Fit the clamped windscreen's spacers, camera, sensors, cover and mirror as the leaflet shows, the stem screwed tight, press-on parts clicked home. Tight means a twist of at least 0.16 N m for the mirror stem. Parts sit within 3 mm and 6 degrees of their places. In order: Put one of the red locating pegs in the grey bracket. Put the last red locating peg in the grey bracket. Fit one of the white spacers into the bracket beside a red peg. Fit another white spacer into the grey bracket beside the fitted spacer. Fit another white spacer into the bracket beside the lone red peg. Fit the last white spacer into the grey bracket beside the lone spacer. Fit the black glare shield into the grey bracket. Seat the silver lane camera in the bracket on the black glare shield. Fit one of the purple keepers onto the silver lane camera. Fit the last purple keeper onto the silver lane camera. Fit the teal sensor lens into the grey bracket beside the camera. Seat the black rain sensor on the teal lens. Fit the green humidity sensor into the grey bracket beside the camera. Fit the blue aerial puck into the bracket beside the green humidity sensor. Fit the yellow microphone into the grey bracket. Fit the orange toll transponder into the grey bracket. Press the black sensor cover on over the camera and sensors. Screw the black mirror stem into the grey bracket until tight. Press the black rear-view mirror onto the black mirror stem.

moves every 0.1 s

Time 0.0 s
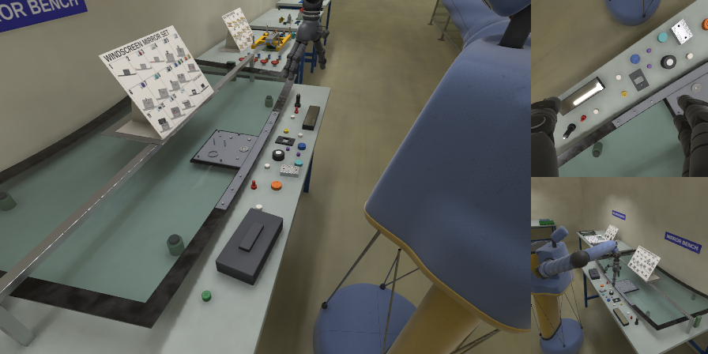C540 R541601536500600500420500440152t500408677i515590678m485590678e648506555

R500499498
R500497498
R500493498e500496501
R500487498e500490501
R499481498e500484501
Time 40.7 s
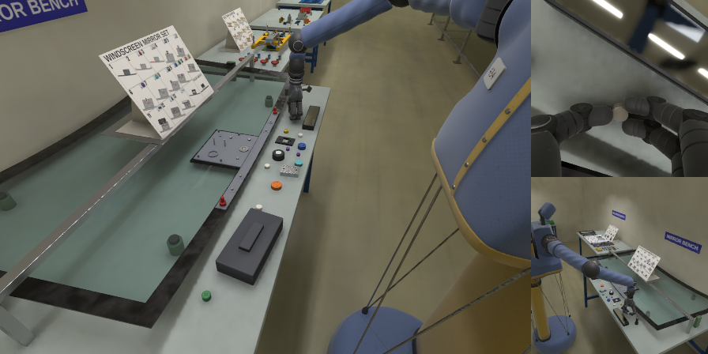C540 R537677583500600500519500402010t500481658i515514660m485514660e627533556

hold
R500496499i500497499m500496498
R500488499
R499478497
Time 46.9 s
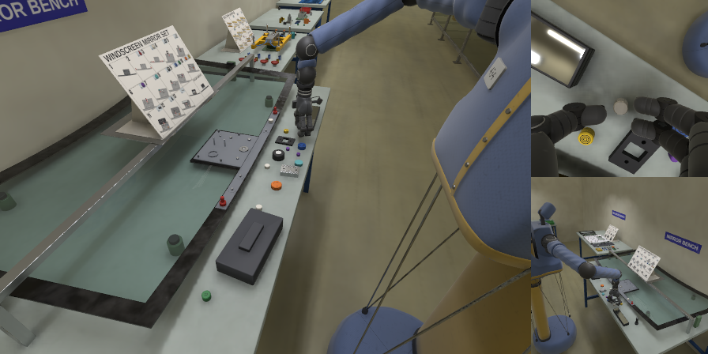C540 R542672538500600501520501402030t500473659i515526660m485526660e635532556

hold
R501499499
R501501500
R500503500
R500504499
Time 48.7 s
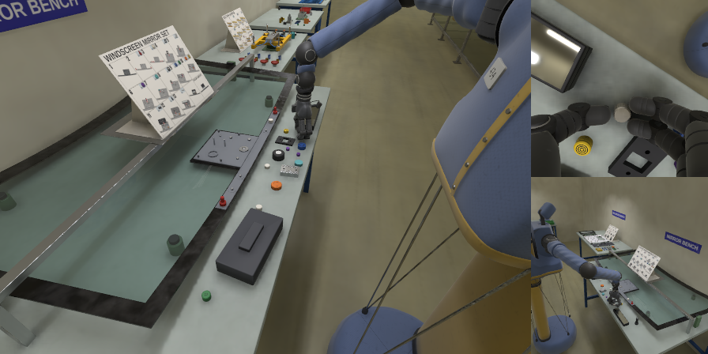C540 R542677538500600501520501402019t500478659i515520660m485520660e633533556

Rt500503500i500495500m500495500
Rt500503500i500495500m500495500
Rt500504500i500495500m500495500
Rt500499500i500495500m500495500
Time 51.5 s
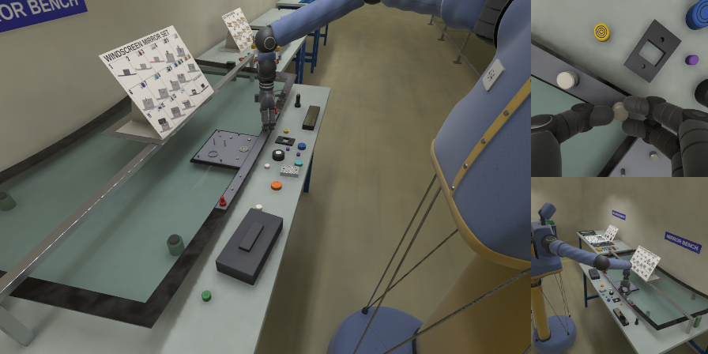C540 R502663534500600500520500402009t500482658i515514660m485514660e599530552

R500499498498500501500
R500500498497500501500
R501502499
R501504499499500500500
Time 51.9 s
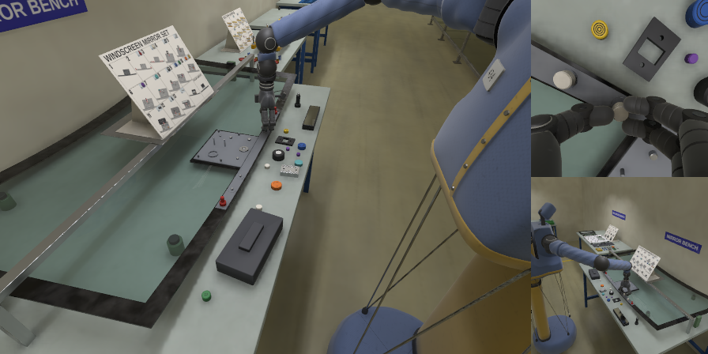C540 R502665534500600497520497402009t500482658i515514660m485514660e600530552

R501504498
R501504498
R501504499
R501505499
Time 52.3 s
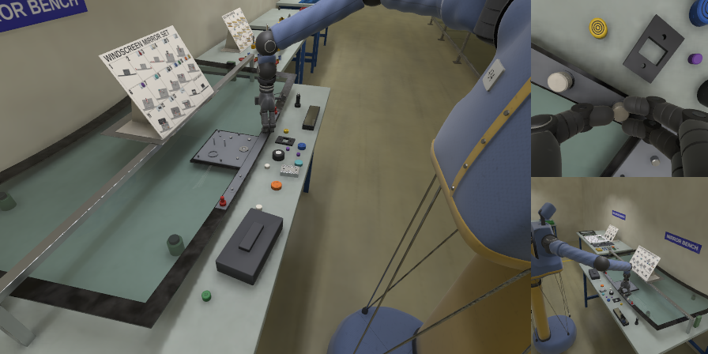C540 R502667534500600496520497402009t500482658i515514660m485514660e599531552

R501504499
R501503499
hold
R501498499
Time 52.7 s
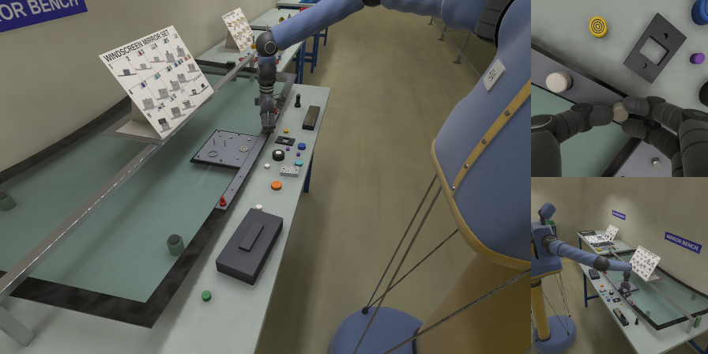C540 R502668534500600496520497402009t500482658i515513660m485514660e599532552

Rt500504500i500496498
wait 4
Rt500502500i500498499m500498499
Rt500500499i500499500m500500499
Rt500498500i500502500m500502500
Rt500497500i500503500m500503500
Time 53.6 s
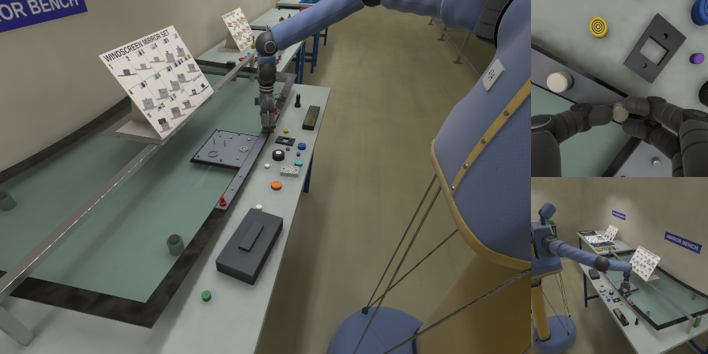C540 R502667534500600496520497402012t500480658i515515660m485515660e599532552

Rt500496500i500504500m500505500
Rt500492501i500509500m500510500
Rt500493500i500509500m500509500
Rt500496500
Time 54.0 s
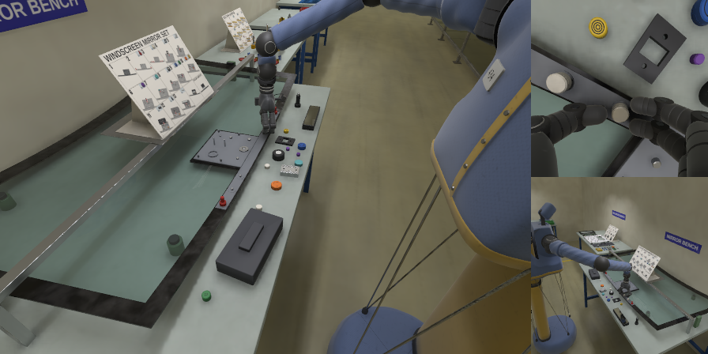C540 R502668534500600496520497402028t500473659i515523660m485524660e599532552

R501498498
Rt500501500
Rt500501500
hold
R501493497501500500500
R501485494503501499500
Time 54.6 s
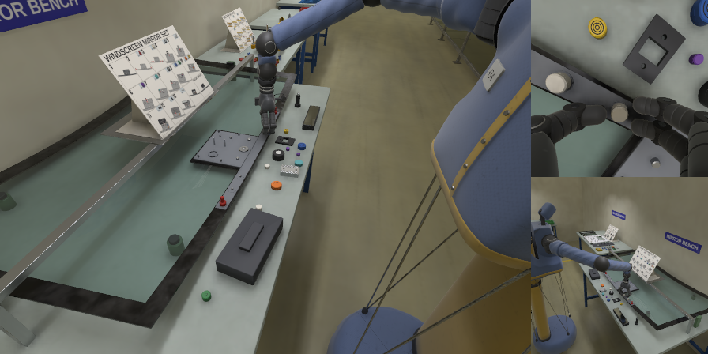C540 R502667534500600497520497402030t500473659i515525660m485526660e599532552

R500481484504501499500
R500483469
R501490457501502500500
R502497450500503500500e484501496
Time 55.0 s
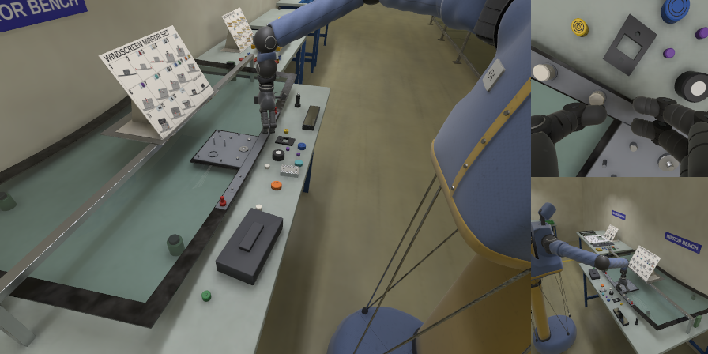C540 R502661523500600501518501402030t500473659i515525660m485526660e597530551

R502503448e479503494
R501506447500502499500e477504493
R502509447500503499500e476509492
R501509447e474508491
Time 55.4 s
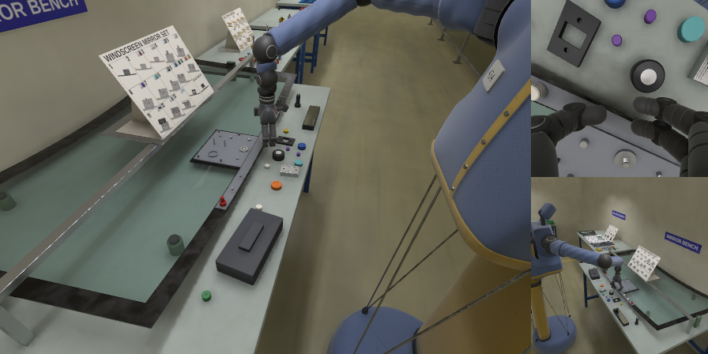C540 R503664501501600501514501401030t500473659i515525660m485526660e587532548

R501509449499502500500
R502512452499502500500
R502511461
R502512474500501500500
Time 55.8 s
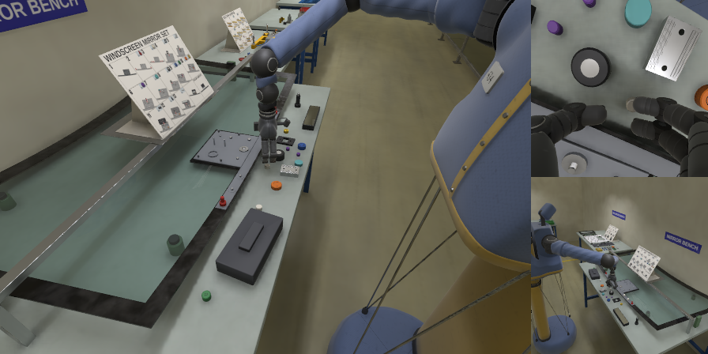C540 R503669482501600501512501401030t500473659i515525660m485526660e577535544

R501509486
hold
hold
hold
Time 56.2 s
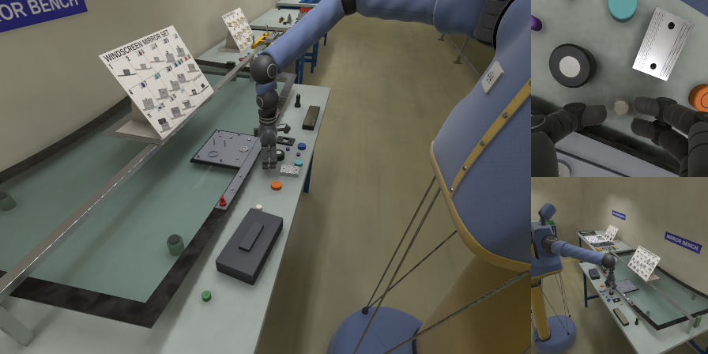C540 R503672479501600501511501401030t500473659i515525660m485526660e574537543

R501499498
R500501499499500501500
R500503499
R501504500
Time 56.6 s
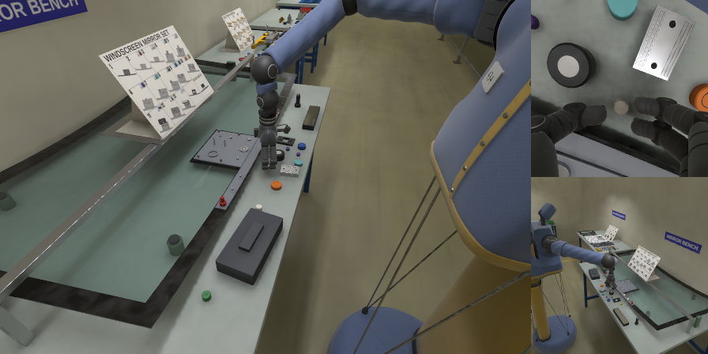C540 R503673478500600500511500401030t500473659i515525660m485526660e575538543

R501504499
R501504499
R500504499
R500505499
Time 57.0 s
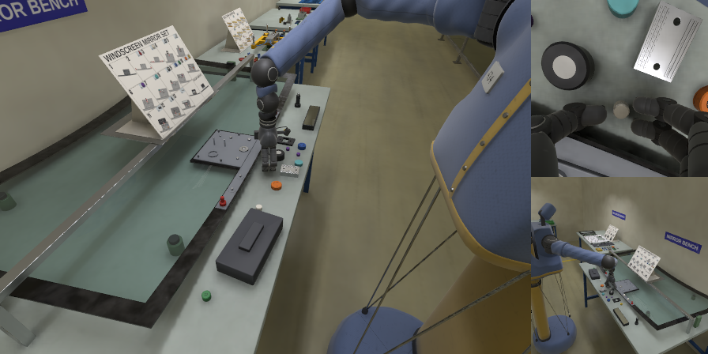C540 R503675478500600500511500401030t500473659i515525660m485526660e575539543

R501504499
R501502499
hold
hold
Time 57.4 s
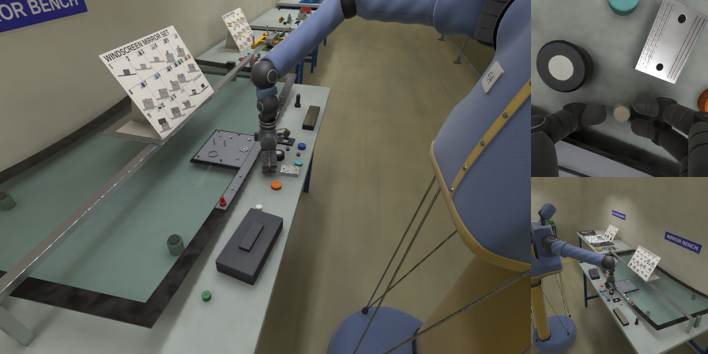C540 R503677479500600500511500401030t500473659i515525660m485526660e575540543

hold
Rt500505500i500495500m500495500
hold
R500499499i500495500m500495500
Rt500503500i500495500m500495500
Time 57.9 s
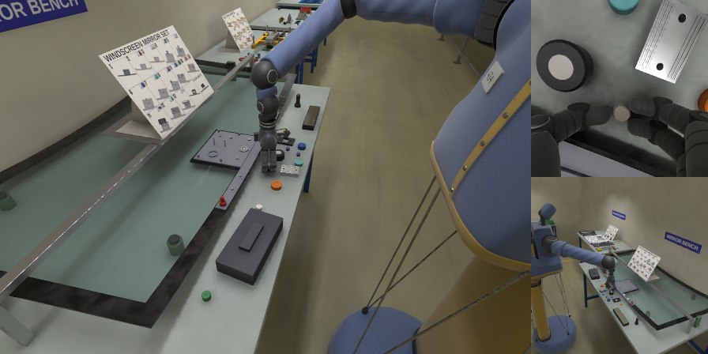C540 R503677479500600500511500401020t500478659i515520660m485521660e574540543

Ri500495500m500495500
Rt500503500i500495500m500495500
Rt500504500i500495500m500495500
Rt500504500i500495500m500495500
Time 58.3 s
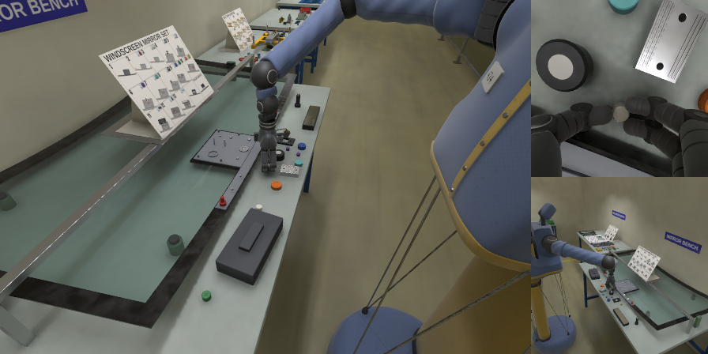C540 R503677479500600500511500401011t500481659i515515660m485515661e574540543

Rt500499500i500499500m500499500
Rt500501498i500499499m500498498
Rt500503497i500498498m500497498
R501499499t500505497i500497498m500497498
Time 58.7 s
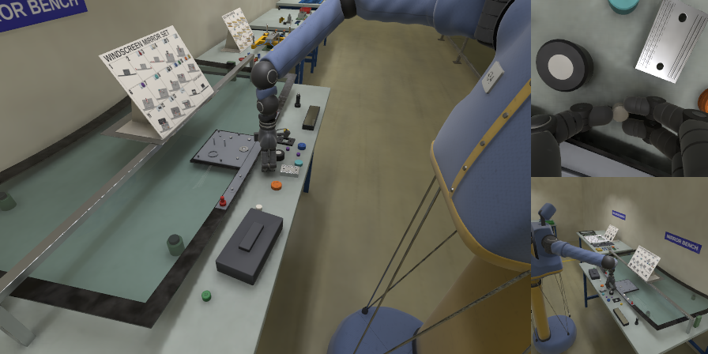C540 R503677479500600500511500401010t500481658i515514660m485514660e574540543

hold
Rt500505498i500496498m500496498
hold
hold
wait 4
